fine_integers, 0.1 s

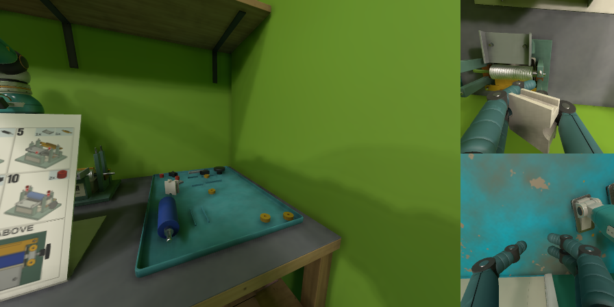R -83 -337 347, 0 0 -100, 34 94 0, 33, tips 0 -26 146, 12 24 147, -12 24 147. L 59 815 981, 3 -2 -100, -94 33 -4, 0, tips 0 -16 129, 12 -10 147, -12 -10 147. Base. Head 46 11. Camera 170 67 1047, 68 70 -19, 72 -70 0
-8279,-33654,34659,5452,30927,-2,3273,0,-2553,14559,1151,2430,14659,-1152,2430,14659,5921,81541,98092,-18099,25451,-538,0,0,-1585,12886,1152,-1035,14738,-1151,-956,14655,0,0,0,8012,1921

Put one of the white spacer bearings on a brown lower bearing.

-8293,-33642,34668,5453,30927,-1,3319,0,-2580,14566,1151,2447,14706,-1151,2447,14706,7207,80713,99692,-18028,25502,-535,48,0,-2095,12411,1151,-477,14561,-1152,-544,14561,-10,-5,-1,8012,1907
